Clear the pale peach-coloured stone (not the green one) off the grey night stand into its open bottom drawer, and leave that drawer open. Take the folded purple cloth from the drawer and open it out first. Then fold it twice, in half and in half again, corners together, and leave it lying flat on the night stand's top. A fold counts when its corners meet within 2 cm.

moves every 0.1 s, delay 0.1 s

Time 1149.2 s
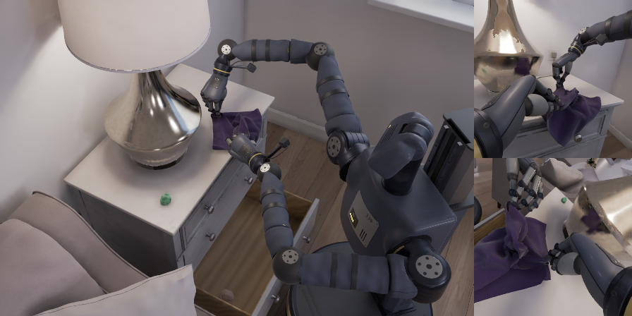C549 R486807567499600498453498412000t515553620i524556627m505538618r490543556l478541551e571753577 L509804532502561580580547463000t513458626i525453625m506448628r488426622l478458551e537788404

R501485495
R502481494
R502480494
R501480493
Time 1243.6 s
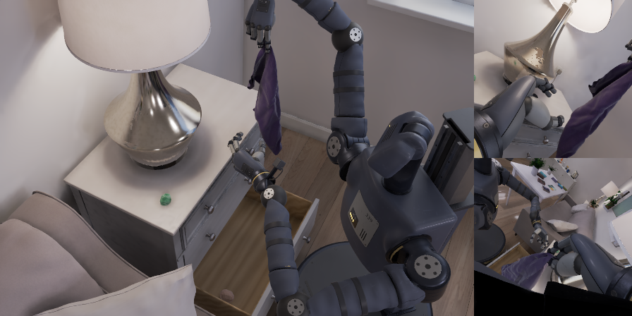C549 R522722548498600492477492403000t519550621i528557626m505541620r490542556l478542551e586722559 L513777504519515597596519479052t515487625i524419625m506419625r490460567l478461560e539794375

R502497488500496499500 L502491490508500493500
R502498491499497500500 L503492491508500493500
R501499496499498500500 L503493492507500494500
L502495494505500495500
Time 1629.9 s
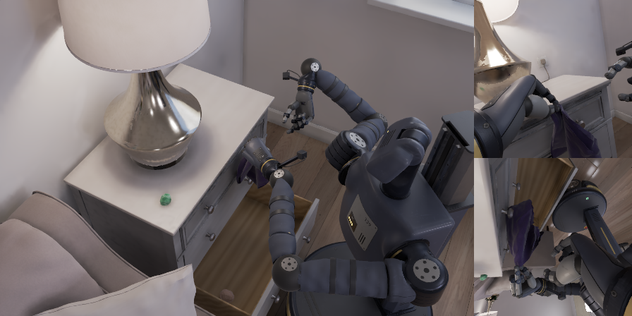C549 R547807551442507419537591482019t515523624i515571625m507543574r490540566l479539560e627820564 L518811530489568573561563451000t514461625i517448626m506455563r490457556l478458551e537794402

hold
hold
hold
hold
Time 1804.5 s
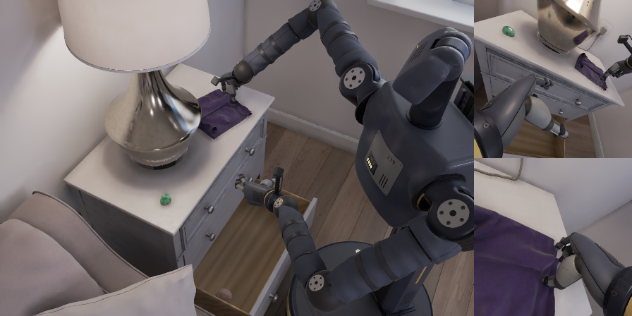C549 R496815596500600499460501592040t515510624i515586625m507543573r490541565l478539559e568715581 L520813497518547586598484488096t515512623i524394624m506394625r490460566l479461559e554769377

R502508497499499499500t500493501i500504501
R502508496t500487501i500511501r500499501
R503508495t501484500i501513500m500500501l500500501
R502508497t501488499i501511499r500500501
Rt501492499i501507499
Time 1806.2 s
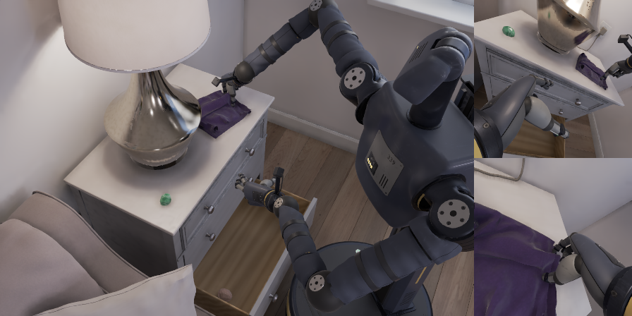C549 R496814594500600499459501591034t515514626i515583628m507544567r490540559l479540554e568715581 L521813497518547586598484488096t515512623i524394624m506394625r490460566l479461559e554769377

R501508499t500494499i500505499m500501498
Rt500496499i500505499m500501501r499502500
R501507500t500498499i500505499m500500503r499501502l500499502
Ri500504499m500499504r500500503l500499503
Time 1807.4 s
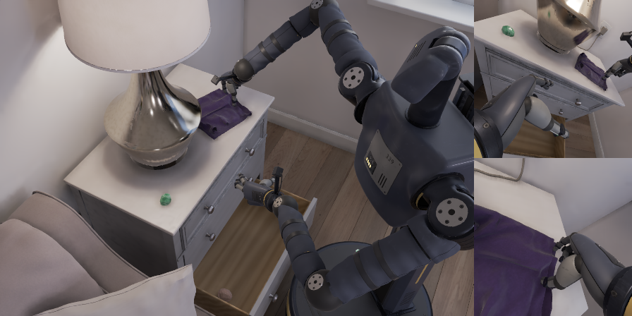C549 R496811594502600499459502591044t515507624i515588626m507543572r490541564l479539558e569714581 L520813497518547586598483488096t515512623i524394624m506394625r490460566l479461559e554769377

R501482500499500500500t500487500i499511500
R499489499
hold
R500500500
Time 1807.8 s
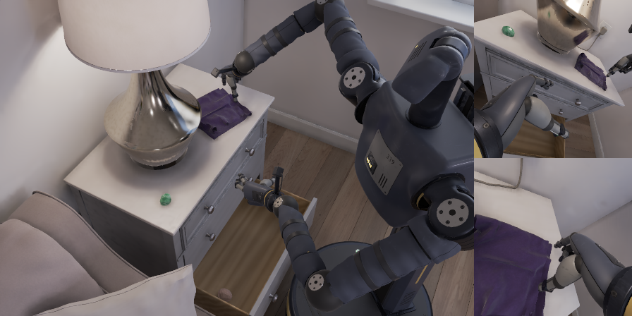C549 R496805594502600498459503591062t515495624i514599626m507543574r490541566l478539560e573711581 L520813497518547586598483488096t515512623i524394624m506394625r490460566l479461559e554769377

R500500500t500502500i500501500
R501499498500497500500t500510500i500493500
R501498497500493500500t500512500i500491500
R501498496500490500500t500510500i500491499
R502498495500488501500t500504500i500493499
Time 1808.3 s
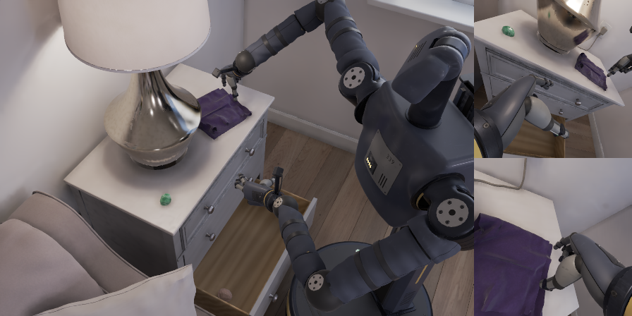C549 R497805593502600498455503589050t515503625i514592626m507543574r490541566l478539560e574710581 L520813497518547586598483488096t515512623i524394624m506394625r490460566l479461559e554769377

R502498495500487501500t500502500i500497500
R502498495500487500500t500504500i500497500
R502498496501488500500t500499500i500499500
R501498495500488501500t500503500i501495500
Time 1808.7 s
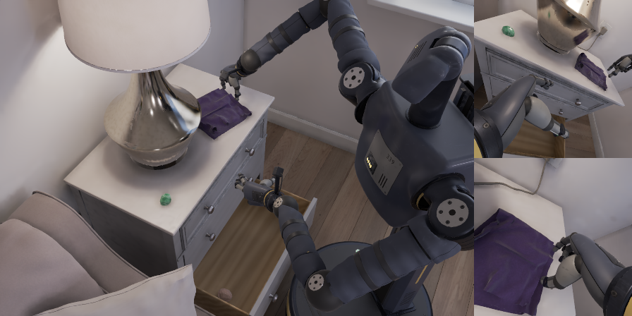C549 R497804591502600498438502579042t515508625i514586625m507543574r490541566l478539560e576707581 L520813497518547586598483488096t515512623i524394624m506394625r490460566l479461559e554769377

R501498494500487501500t500499500i501500500
R502497495500487501500i500501500
R502498495500487500500t500499500
R502498495500487500500
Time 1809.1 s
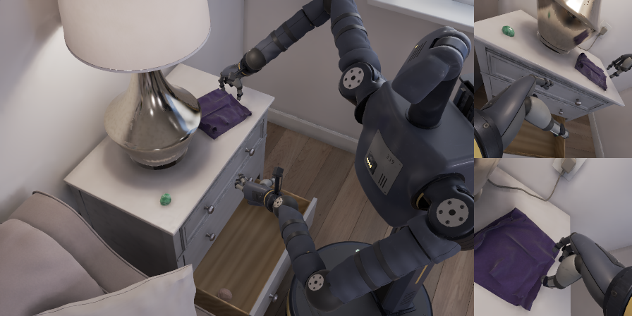C549 R498803589501600499424501565041t515508625i515585625m507543574r490541566l478539560e579704581 L520813497518547586598483488096t515512623i524394624m506394625r490460566l479461559e554769377

R501497495500488501500
R502498495500488501500
R502498495500487500500
R502498496500487500500
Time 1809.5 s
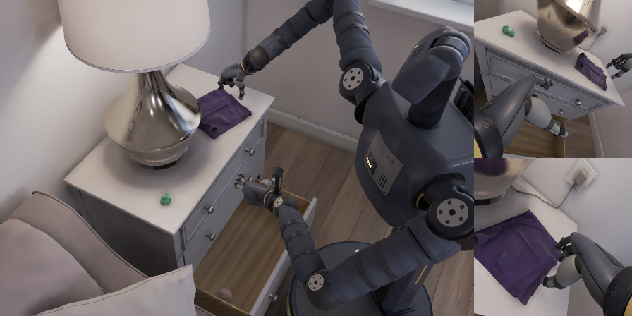C549 R498802587500600500413501549042t515508625i515585625m507543574r490541566l478539560e581701581 L520813497518547586598483488096t515512623i524394624m506394625r490460566l479461559e554769377

R502498496500487500500
R501497495500487501500
R501497495500488501500
R502498495500488500500
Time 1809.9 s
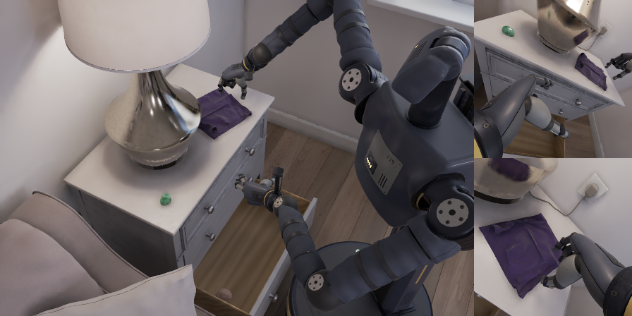C549 R499801585500600500405500531042t515508625i515585625m507543574r490541566l478539560e580698580 L520813497518547586598483488096t515512623i524394624m506394625r490460566l479461559e554769377

R501499494500487500500
R501500494500487500500
R501500494500488500500
R501501493500488500500
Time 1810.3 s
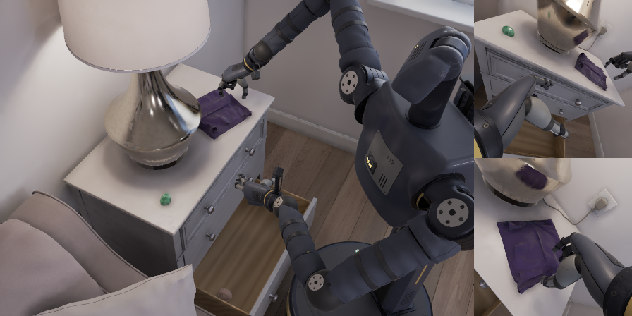C549 R500801583500600500401500512042t515508625i515585625m507543574r490541566l478539560e576693578 L520813497518547586598483488096t515512623i524394624m506394625r490460566l479461559e554769377

R501501492499487500500
R501502493499487500500
R501502493500487500500
R501502492500487500500
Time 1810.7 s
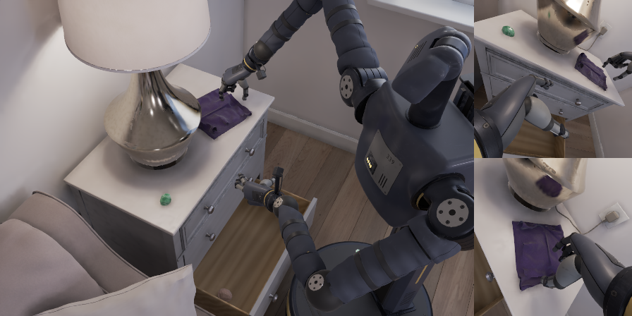C549 R500801580500600500400500492042t515508625i515585625m507543574r490541566l478539560e569689575 L520813497518547586598483488096t515512623i524394624m506394625r490460566l479461559e554769377

R501501492500488500500
R501501493500488500500
R501501493500487500500
R501502493500487500500
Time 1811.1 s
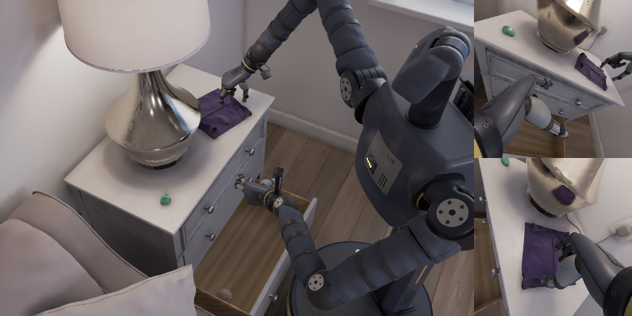C549 R500802576500600500404500473042t515508625i515585625m507543574r490541566l478539560e565688573 L520813497518547586598483488096t515512623i524394624m506394625r490460566l479461559e554769377

R501502493500487500500
R501502492499488500500
R501501492499488500500
R501501493500487500500
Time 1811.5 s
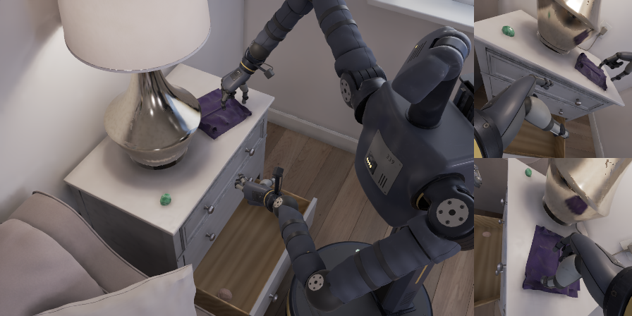C549 R501803573500600500411500454042t515508625i515585625m507543574r490541566l478539560e561689573 L520813497518547586598483488096t515512623i524394624m506394625r490460566l479461559e554769377

R501501493500487500500
R501502493500488500500
R501502493500488500500
R500501493500487500500
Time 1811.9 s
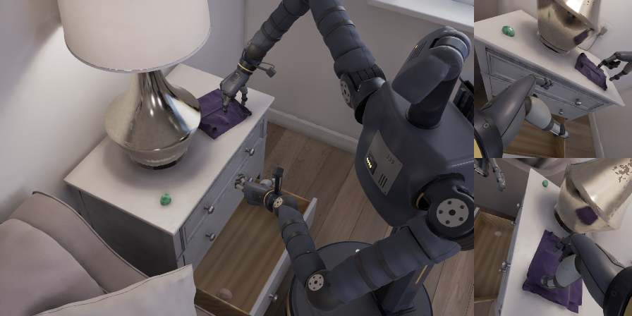C549 R501804570500600500422500438042t515508625i515585625m507543574r490541566l478539560e559690572 L520813497518547586598483488096t515512623i524394624m506394625r490460566l479461559e554769377

R500501494500489500500
R501501495500492500500
R501500497500495500500
hold
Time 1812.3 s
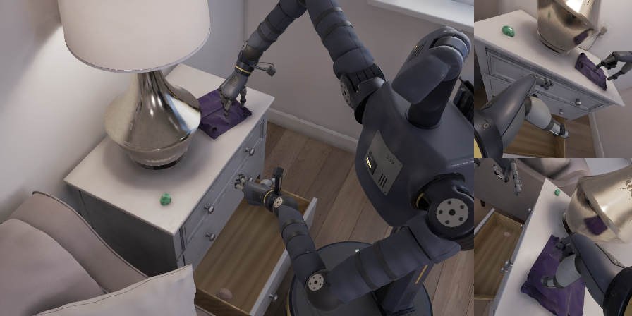C549 R501804567500600500433500426042t515508625i515585625m507543574r490541566l478539560e557692572 L520813497518547586598483488096t515512623i524394624m506394625r490460566l479461559e554769377

hold
R499505499500499500500
R499511499500498500500
R499515499
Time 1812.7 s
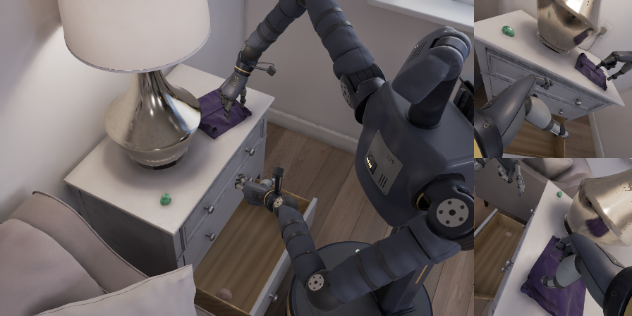C549 R501805567500600500435500424042t515508625i515585625m507543574r490541566l478539560e556692572 L520813497518547586598483488096t515512623i524394624m506394625r490460566l479461559e554769377

R500515499
R500513500501500500500
R500511500
hold
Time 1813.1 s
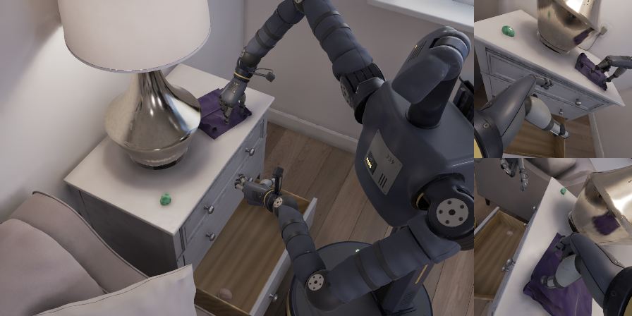C549 R501811567501600501436501423042t515508625i515585625m507543574r490541566l478539560e556698574 L520813497518547586598483488096t515512623i524394624m506394625r490460566l479461559e554769377

R500502500
hold
hold
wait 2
R501502500
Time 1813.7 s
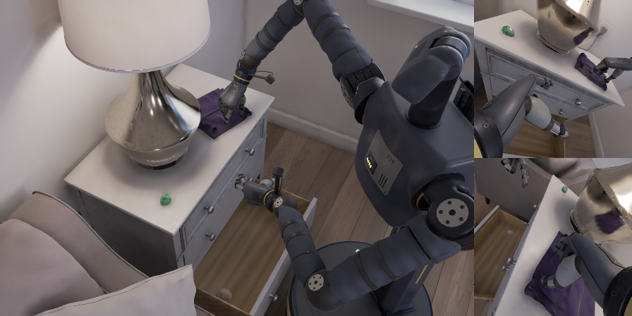C549 R501813567501600501436501423042t515508625i515585625m507543574r490541566l478539560e556700574 L520813497518547586598483488096t515512623i524394624m506394625r490460566l479461559e554769377

R501504500
R500504500
R499503500
R500504500
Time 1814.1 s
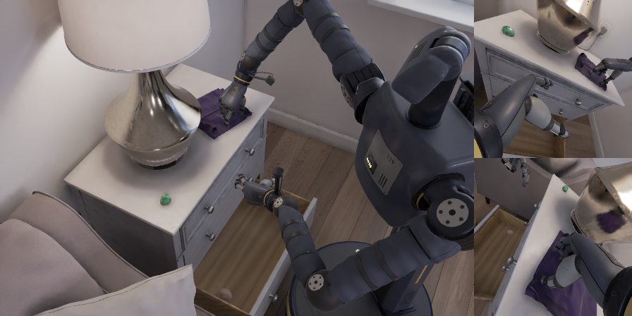C549 R501815567500600501436501423042t515508625i515585625m507543574r490541566l478539560e556701574 L520813497518547586598483488096t515512623i524394624m506394625r490460566l479461559e554769377

hold
R500505500
hold
R501506500i500501500
hold
Rt499502499i500502500
hold
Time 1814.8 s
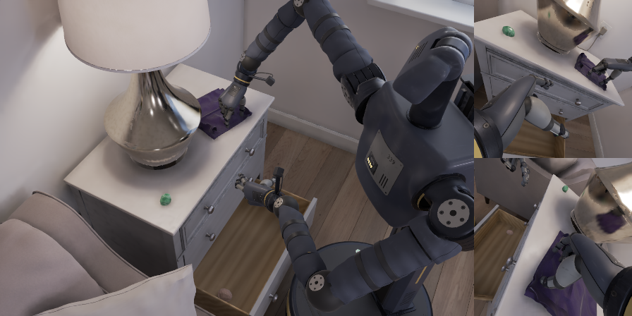C549 R501815566500600501436501423042t515507624i515585625m507543574r490541566l478539560e556702575 L520813497518547586598484488096t515512623i524394624m506394625r490460566l479461559e554769377

hold
Rt500502500
Ri500502501
R501506501t500498501i500506501
Ri500507501
R502506502500500498500t500497501i501508500
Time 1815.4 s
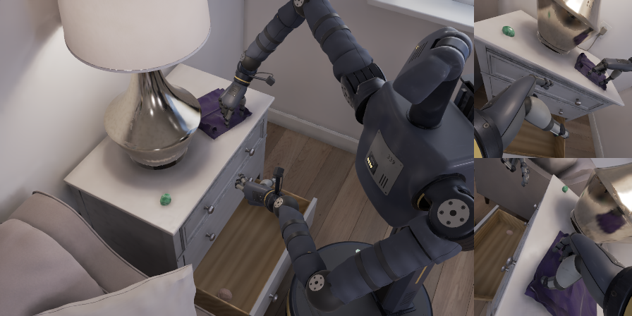C549 R501815567500600500436500423042t515507624i515585626m507543574r490541566l478539560e556702575 L521813497518547586598484488096t515512623i524394624m506394625r490460566l479461559e554769377

Rt500496500
R502506501t500499500i501506499
Rt500505500i500498500m500500499r500500499l501500499
Rt500510499i500492500m500500497r500500497l501500497
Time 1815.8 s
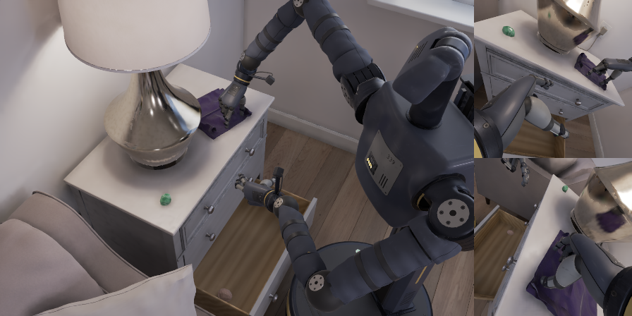C549 R501815567501600500436501423044t515508625i515590626m507543574r490541566l478539560e556702575 L520813497518547586598484488096t515512623i524394624m506394625r490460566l479461559e554769377

Rt500511499i500490500
Rt501508500i501492500m500500497r500500497l501500497
Rm500500497r500500497l501500497
Rt500502500m500500497
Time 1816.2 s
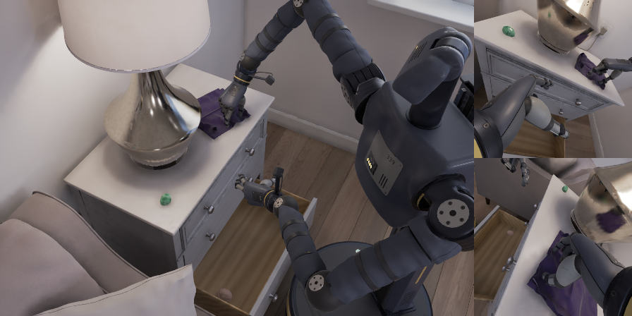C549 R501815567501600500436500423034t515516624i515586625m507543570r490541562l479539556e556702575 L520813497518547586598484488096t515512623i524394624m506394625r490460566l479461559e554769377

Rt500501500i500497500r500501498l500501499
Rr500501500
Rm500500501r500500501l500501501
R503506502501500499500t500499500i500499500m500500502r500500502
Rt500493500i500502500m500500503r500500502l500500502
R503506502501500499500t500487500i500505500m500500505r500500503l500500503
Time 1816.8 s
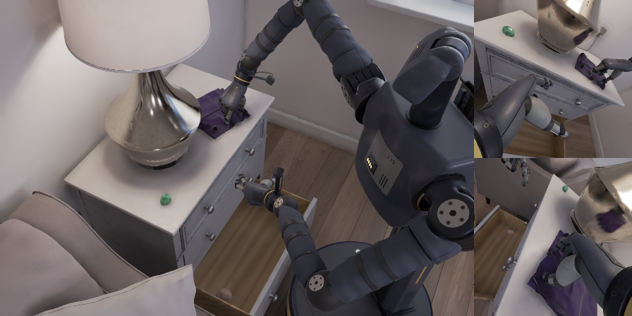C549 R501815567501600501436501423034t515516624i515587625m507543569r490541562l479540555e556702575 L520813497518547586598484488096t515512623i524394624m506394625r490460566l479461559e554769377

R503506503t500485500i500506500
Rt500487500i500506500r500500502l500500502
Rt501491500i501505500r500500502
Rl500499501
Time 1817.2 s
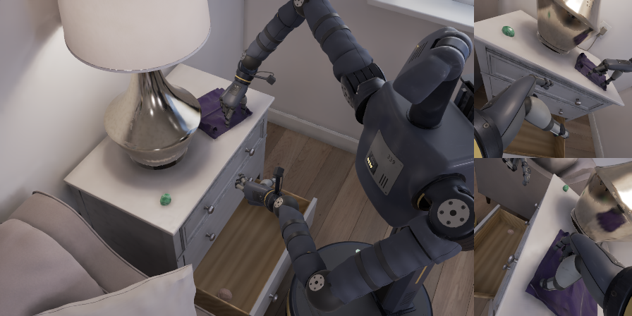C549 R502815568500600501436501423052t515501624i515591625m507543574r490541565l479540559e556702575 L521813497518547586598484488096t515512623i524394624m506394625r490460566l479461559e554769377

R501505500t500497500i501504500r500499501
Rt500499500
R502505500t500501500
Ri501500500
Rt500506501i500494501m500500499r500500499
Rt500511501i500489501m500500497r500500497l501500497
R501501500t500509501
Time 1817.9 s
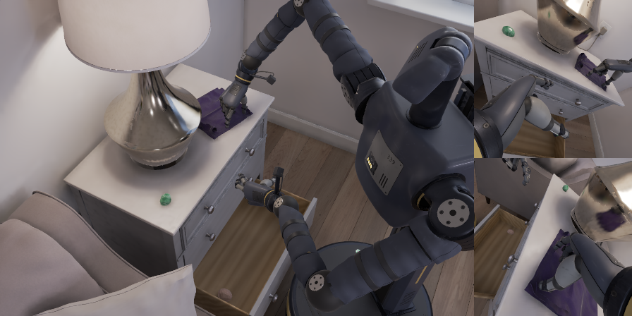C549 R502815568500600501436501423054t515499624i515592625m507543574r490540566l479539559e556702575 L520813497518547586598484488096t515512623i524394624m506394625r490460566l479461559e554769377

R502495501i501492500m500500497r500500497
R501488500t500502500m500500497r500500497l500500498
R500482499m500500497r500500497l500500498
R501480499t500495499i500509500m500500505r499501504l500500503
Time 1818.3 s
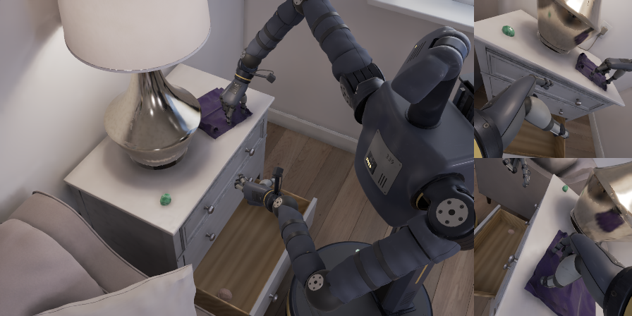C549 R502812568501600501436502423041t515507625i515583626m507544570r490540562l479539556e556698574 L520813497518547586598483488096t515512623i524394624m506394625r490460566l479461559e554769377

R501481499t500493499i500510500r499501504l500501503
R500486501r500501504l500501503
R500494501r500500502l500500502
Rl500499501
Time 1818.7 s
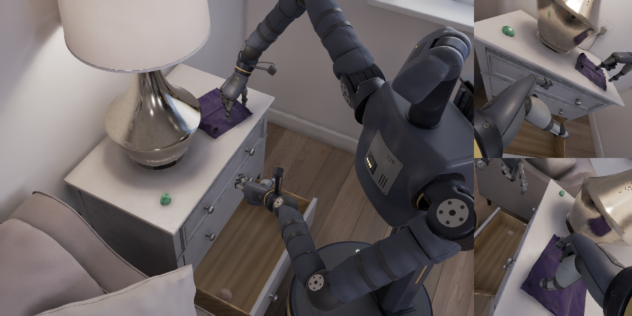C549 R502804568501600502436502423051t515502624i515592626m507543574r490541565l479540558e556692572 L520813497518547586598483488096t515512623i524394624m506394625r490460566l479461559e554769377

hold
R500496500
R500492500
R500490500500500501500
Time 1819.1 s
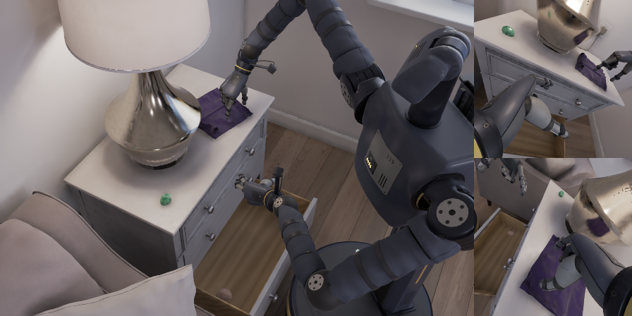C549 R502803568502600501436502423052t515501624i515592626m507543575r490540566l478539559e556691571 L520813497518547586598483488096t515512623i524394624m506394625r490460566l479461559e554769377

R500491499
R499494500
R499497500
hold
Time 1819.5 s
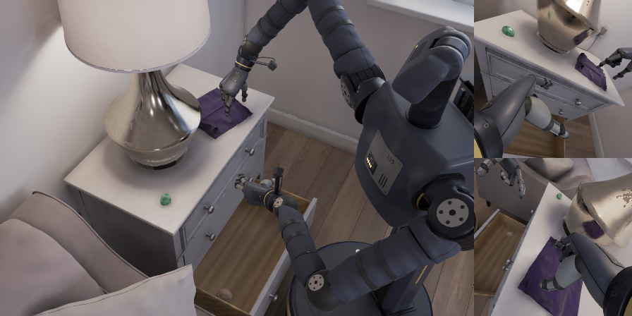C549 R502800568501600501436502423052t515501624i515592626m507543575r490540566l478539559e557688570 L520813497518547586598483488096t515512623i524394624m506394625r490460566l479461559e554769377

hold
R500500502499504500500t500498500i500502500
R500500504499508500500t500496500i500505500
R500500506500511500500
R500500506500512500500
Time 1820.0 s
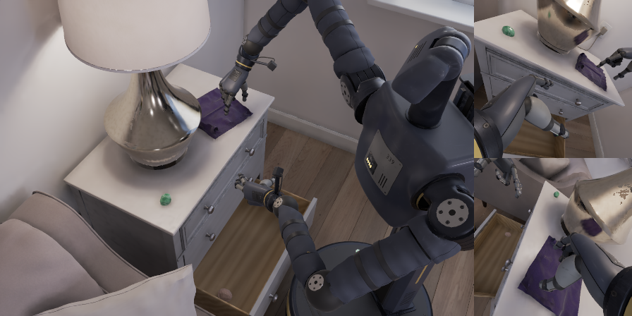C549 R502800569501600500431501427056t515499624i515595626m507543575r490540566l478539559e557688571 L520813497518547586598483488096t515512623i524394624m506394625r490460566l479461559e554769377

R499499506500512500500
R499500507501512500500
R499500507500513501500
R499500506500513501500
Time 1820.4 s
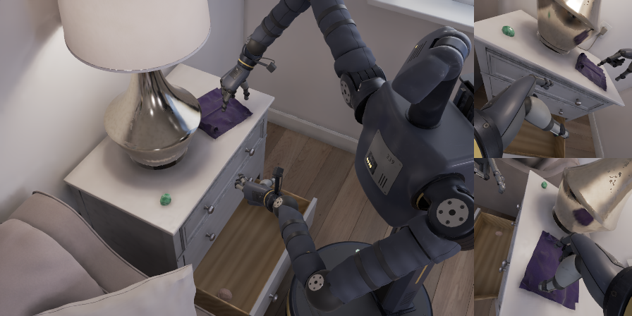C549 R501800572501600501419501441059t515497624i515597626m507543575r490540566l478539559e560687571 L520813497518547586598483488096t515512623i524394624m506394625r490460566l479461559e554769377

R499499506500512500500
R499499506500512500500
R500500507500513500500
R499500506500513500500
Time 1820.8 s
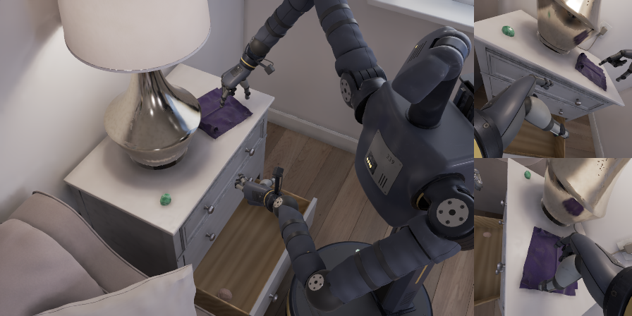C549 R501800575501600500409501458059t515497624i515597626m507543575r490540566l478539559e563686572 L520813497518547586598483488096t515512623i524394624m506394625r490460566l479461559e554769377

R499500506500512500500
R499499506500512500500
R499499507500512500500
R500500507500512500500
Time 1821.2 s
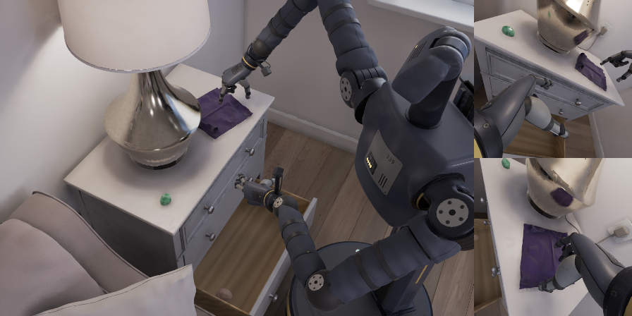C549 R500799578501600500403500477059t515497624i515597626m507543575r490540566l478539559e566686573 L520813497518547586598483488096t515512623i524394624m506394625r490460566l479461559e554769377

R500500506500513501500
R499500506501513501500
R499499506501512500500
R499499507500512500500
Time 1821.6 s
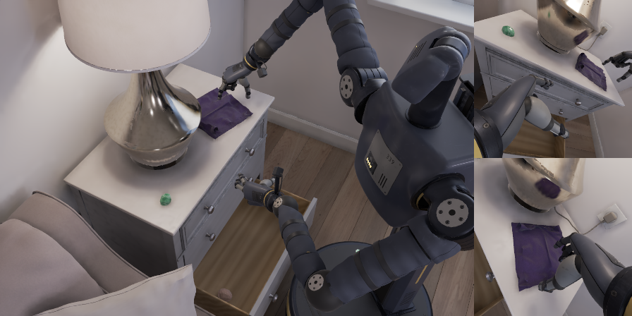C549 R500799581500600500400500496059t515497624i515597626m507543575r490540566l478539559e571688575 L520813497518547586598483488096t515512623i524394624m506394625r490460566l479461559e554769377

R498500507500513500500
R499501506500512500500
R499501506500512500500
R498501506500513500500
